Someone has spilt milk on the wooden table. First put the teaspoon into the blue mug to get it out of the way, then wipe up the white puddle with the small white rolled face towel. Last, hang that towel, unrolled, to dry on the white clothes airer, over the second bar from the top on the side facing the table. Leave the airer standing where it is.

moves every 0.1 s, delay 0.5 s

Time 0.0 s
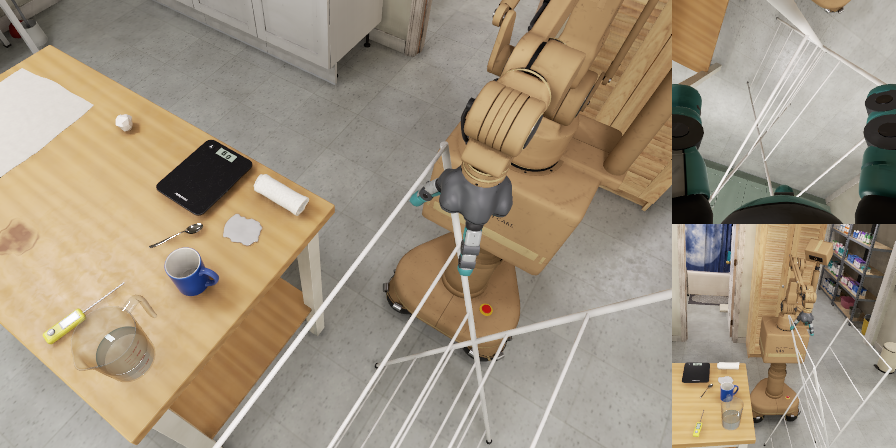C556 R550652353500600500582500443133t500420620i570540620m430540620e612575439

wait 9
R500499500
R502496498t500504500i497498500m503498500
R505492496t500507500i494496500m506496500
R509486493t500510500i491495500m509495500
R510478491t500511499i491495499m509495499
R508469490t500511499i491495499m509495499
R503463491t500511499i491495499m509495499
R494462496t500511500i491495500m509495500
R483464502499501500500t500511500i490494500m510494500
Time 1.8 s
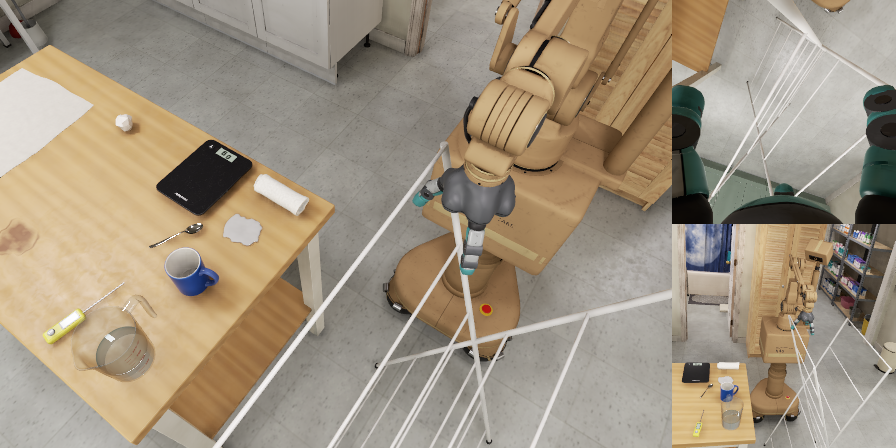C556 R551650352500600500582500443133t500423620i566538620m434538620e612575439

R471470507499502501500t500512500i489494500m511494500
R463478512498503501500t500512499i490494500m510494500
R455486515498504501500t500512496i490494497m510494497
R449493518497505502500t500512494i490494495m510494495
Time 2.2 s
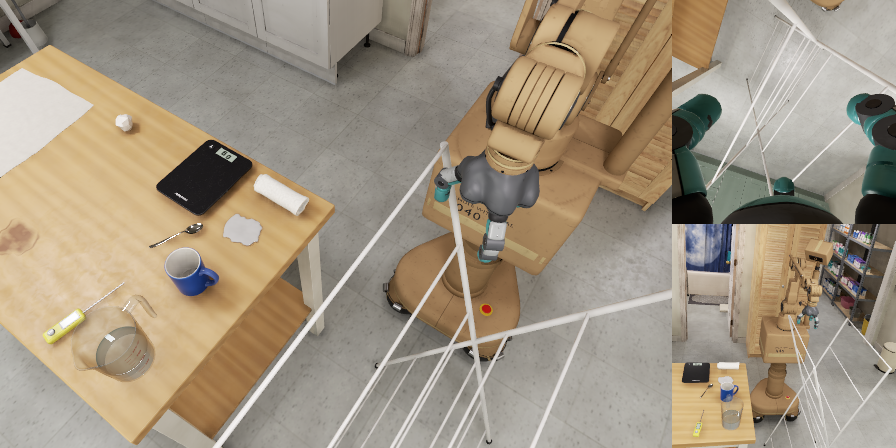C556 R554638348500600500582500443107t500436619i556532620m444532620e613575439

R448500519497507503500t500511492i490494493m510494493
R449505520496508503500t500511493i490494492m510494492
R450512519496509504500t500511496i490494494m510494494
R450518518495510505500t500512498i490494496m510494496
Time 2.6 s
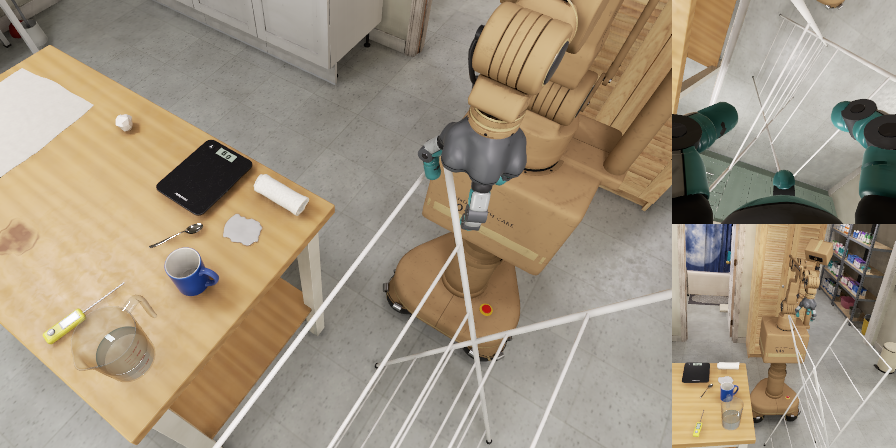C556 R543625351499600499580500441082t500450619i545526620m455526620e610576437

R451522518495511505500t500506499i490495498m510495498
R452524518494512505500t500506499i495497499m505497499
R453526518494512505500t500504500i495497500m505497500
R453526518495512504500t500501499i499499499m501499499
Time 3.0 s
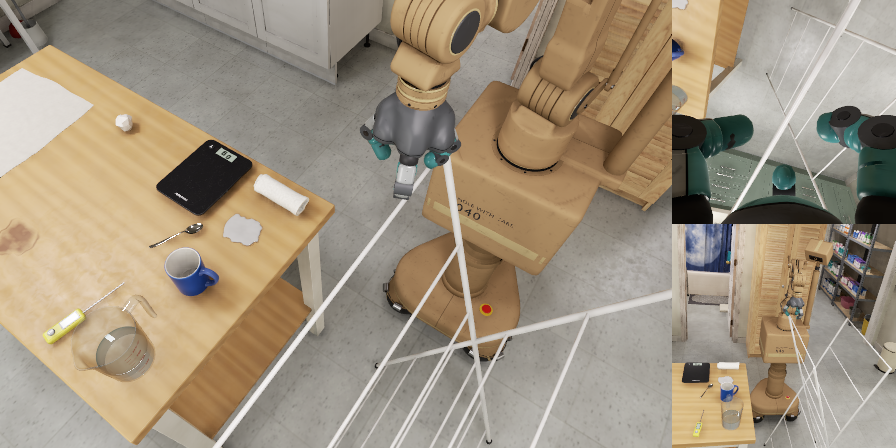C556 R521624359496600494574499433055t500464612i533519613m467519613e604577434

R453526518495511504500t500504497i494497496m506497496
R453527518495511505500t500501500i498499500m502499500
R455528518495510504500t500502499i497498498m503498498
R455528518495510504500t500504498i495497497m505497497
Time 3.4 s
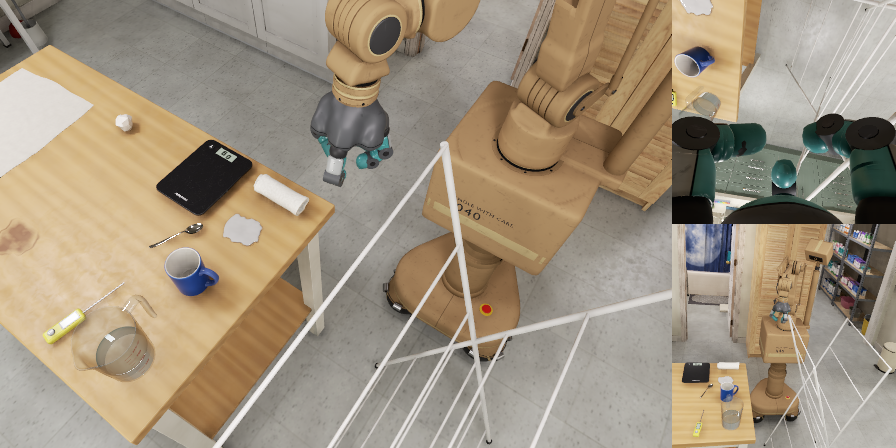C556 R500633366489599487563497422033t500473609i523514610m477514610e598578433

R455528519495510504500t500499501i500500501m500500501
R455528519495510504500t500501499i498499499m502499499
R455529519496510504500t500498502i503502503m497501503
R455529518496509504500i502501502
